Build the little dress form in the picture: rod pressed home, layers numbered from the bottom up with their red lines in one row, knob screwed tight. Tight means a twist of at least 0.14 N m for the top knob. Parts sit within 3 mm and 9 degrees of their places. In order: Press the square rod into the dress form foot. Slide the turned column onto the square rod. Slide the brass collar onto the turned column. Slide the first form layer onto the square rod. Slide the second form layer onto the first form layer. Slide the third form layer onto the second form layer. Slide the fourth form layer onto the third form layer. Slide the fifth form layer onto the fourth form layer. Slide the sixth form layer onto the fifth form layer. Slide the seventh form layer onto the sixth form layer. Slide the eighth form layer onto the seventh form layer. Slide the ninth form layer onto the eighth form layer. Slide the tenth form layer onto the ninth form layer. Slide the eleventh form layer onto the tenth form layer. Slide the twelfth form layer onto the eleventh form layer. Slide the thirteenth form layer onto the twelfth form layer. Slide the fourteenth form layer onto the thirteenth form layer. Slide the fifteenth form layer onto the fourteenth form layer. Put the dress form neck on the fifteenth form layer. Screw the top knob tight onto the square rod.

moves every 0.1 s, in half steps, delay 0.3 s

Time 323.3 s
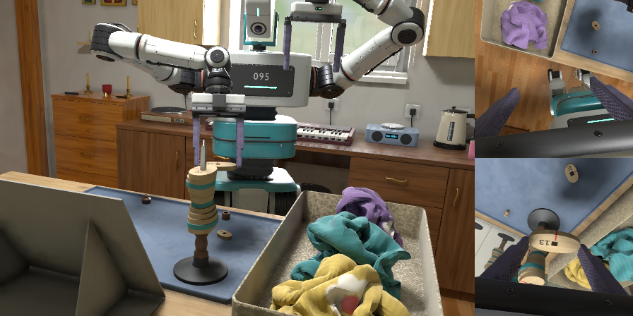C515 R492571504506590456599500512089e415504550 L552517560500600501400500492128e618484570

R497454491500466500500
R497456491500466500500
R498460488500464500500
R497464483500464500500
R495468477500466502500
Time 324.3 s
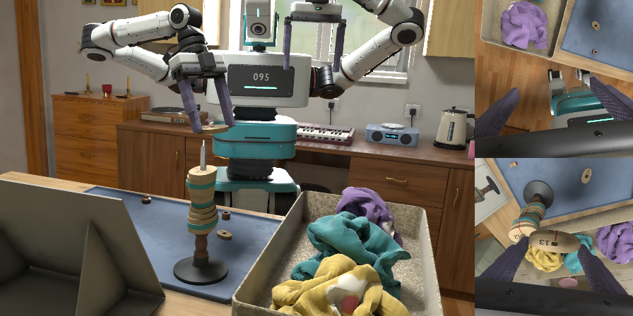C515 R490548497531590470570500571089e407504557 L552517560500600501400500492128e617485570

R493492440500474500500
R495500439498478502500
R496508447498484502500
R494512459498488500500
R496514473498494500500
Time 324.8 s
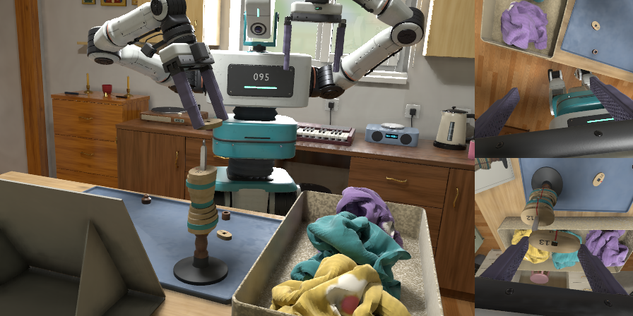C515 R488543485539590481546499589089e414506550 L552517560500600501400500492128e617485570

R498512488
R499508496
hold
hold
hold
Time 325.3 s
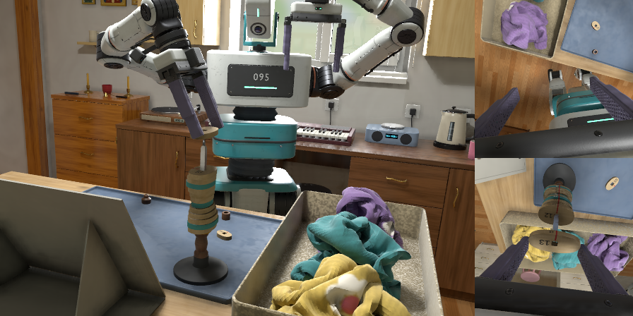C515 R488546475541590484537500593089e420508545 L552517560500600501400500492128e617485570

R500502500500498500500
R502504500
R502506500
R500508500
R498510500
R498508500
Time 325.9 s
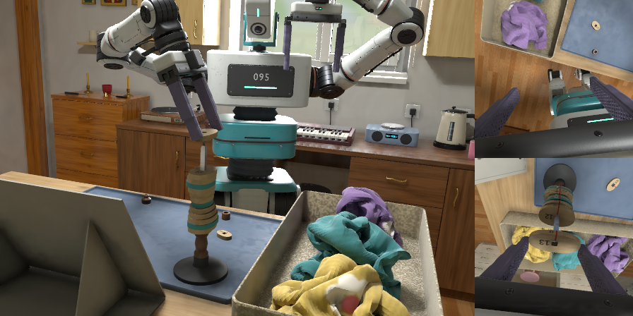C515 R488547475541590484537500593089e420508545 L552517560500600501400500492128e617485570

R500508498
R500508498
R500508500
R498508502
R500510502e497496504
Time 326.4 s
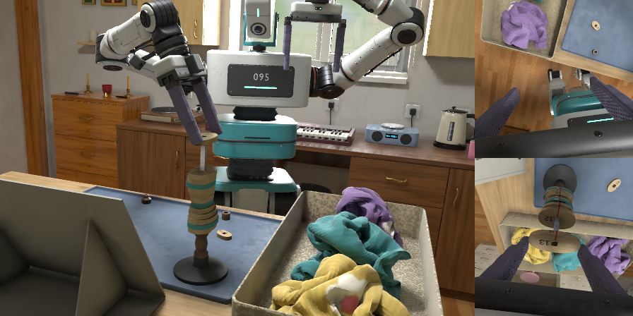C515 R487550475541590484537500593089e419510545 L552517560500600501400500492128e617485570

R500510500
R500506498
R500506500
R500510500
R500510500
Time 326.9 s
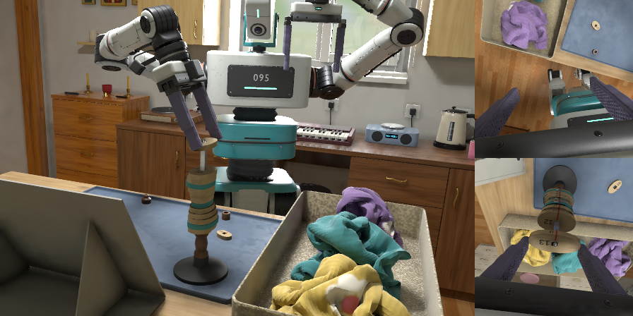C515 R487552475541590484537500593089e419510546 L552517560500600501400500492128e617485570

R500508500
hold
hold
hold
R500504498
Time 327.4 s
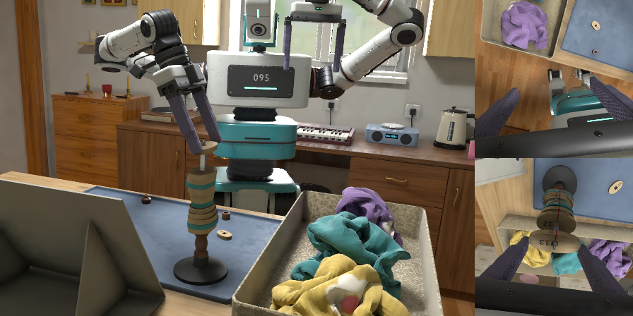C515 R487554475541590484537500593089e418511546 L552517560500600501400500492128e617485570

R500508498
R498514498
R498520500
R498528500
R498530498
R500526498
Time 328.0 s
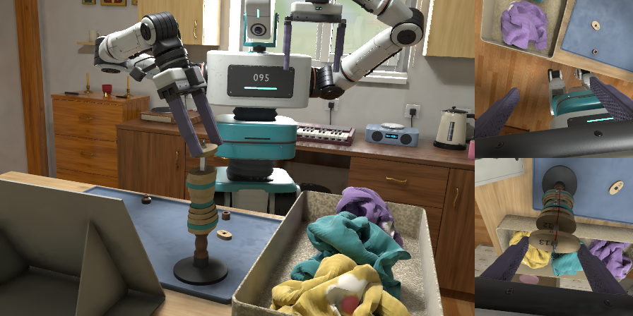C515 R488556475541590484536500593089e418511545 L552517560500600501400500492128e617485570

R500524500
R498518500
R500510500
R500504500
hold
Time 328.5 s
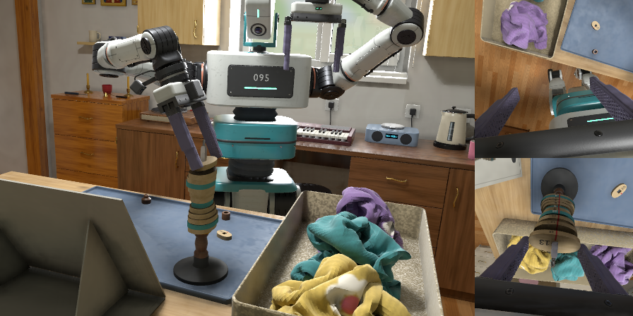C515 R488563475541590484537500593089e417515546 L552517560500600501400500492128e617485570

hold
R500500500500500500514
hold
hold
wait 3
R496500501
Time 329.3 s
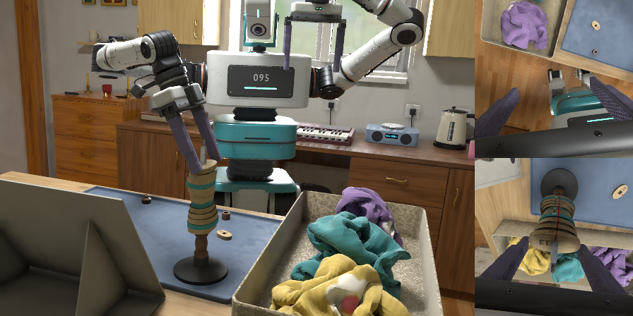C515 R487565475541590484537500593089e416515546 L552517560500600501400500492128e617485570

R489498504
R480494509
R468490513
R459488518
R457486518
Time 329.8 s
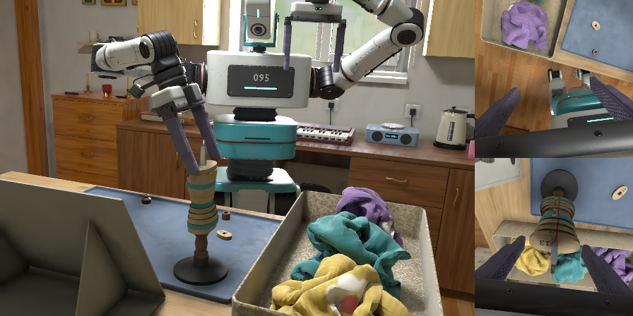C515 R486564475541590484537500593103e416515546 L552517560500600501400500492128e617485570

R463488515
R476494510
R487498506
hold
hold
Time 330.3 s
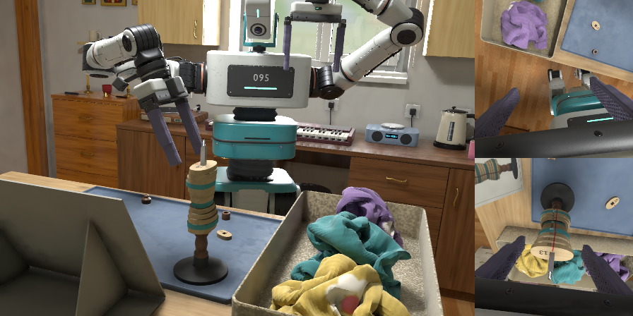C515 R476561479541590483537500593103e408515552 L552517560500600501400500492128e617485570

hold
R496502501500504500500
R490506502500506500500
R477514505502510502500
R467520505502516502500
R456526507500522502500
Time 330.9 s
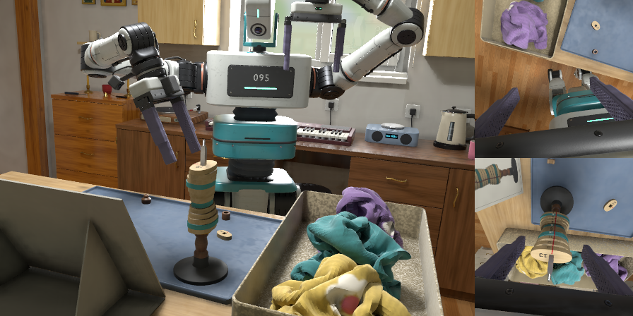C515 R474561480541590483538500593103e407515553 L552517560500600501400500492128e617485570

R448532510502526502495
R439536513502530502500
R431538514502534502500
R427540515502534502500e465508545
R425540515504534503497
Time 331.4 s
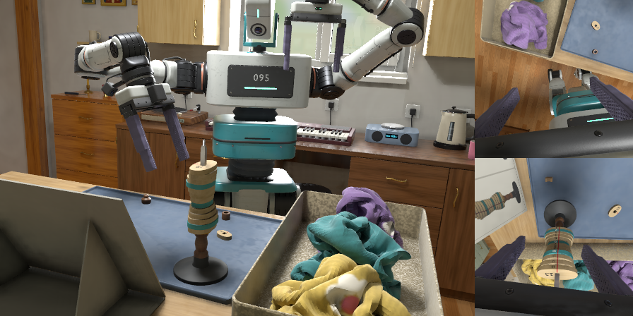C515 R464567482536591478553500585103e400518559 L552517560500600501400500492128e617485570

R425540515504536503500
R427544515504536503500
R429542515504536503500
R429544515504536503496
R429544515504536503500
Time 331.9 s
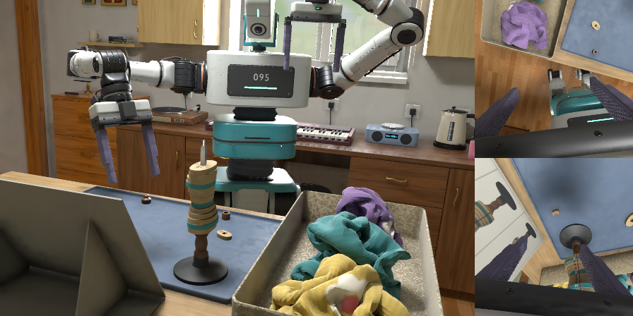C515 R444578486525592469578500563095e390521571 L552517560500600501400500492128e617485570

R429542515502536502500
R429542515502534500500
R431542514504534501500
R431542514504534501500
R429544515504534503496
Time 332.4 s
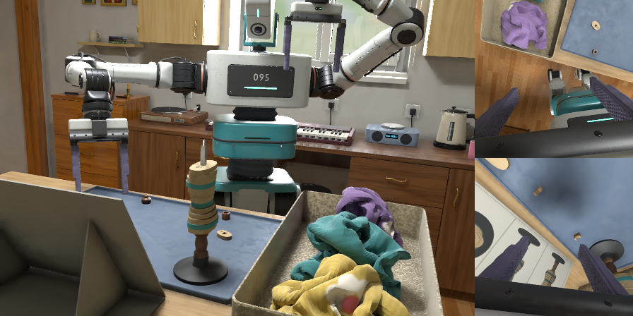C515 R425590490512593465595500533091e385526581 L552517560500600501400500492128e617485570

R427544515504532503500
R425542513502532500500
R425544515502530500506
R427542515502528500500
R433542514502522500500
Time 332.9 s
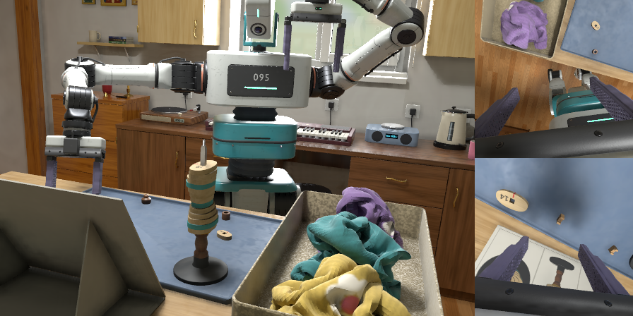C515 R405602494500594467600500501091e383528587 L552517560500600501400500492128e617485570

R439542513502516500500
R452544511502512500500
R464544509500508500500
R481540505e501498492
R491534503
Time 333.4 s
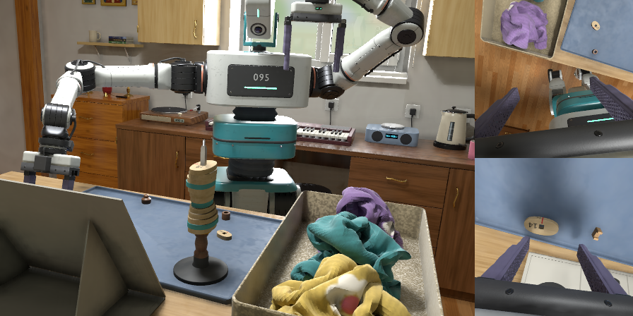C515 R386614497493595470597500478087e382530590 L552517560500600501400500492128e617485570

R496524501
R498518502
R500508500
hold
hold
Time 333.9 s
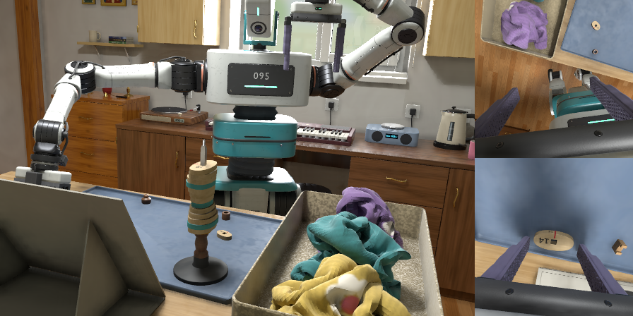C515 R381624499492595470597500474087e383531588 L552517560500600501400500492128e618484570

R500500500500500500475
hold
hold
hold
hold
hold
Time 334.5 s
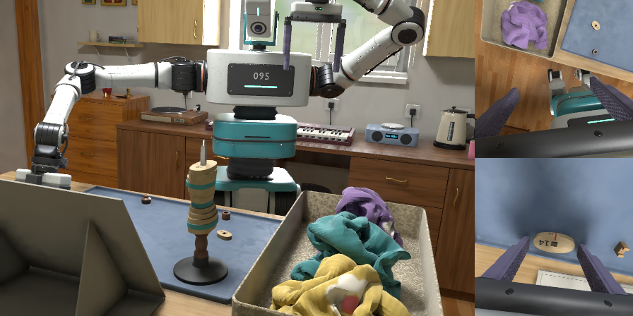C515 R381625499492595470597500474079e383531588 L552517560500600501400500492128e618484570

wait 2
R500494500
R500486500
R500472500
R500458500
R506442499500498500500
R517434497502494500500
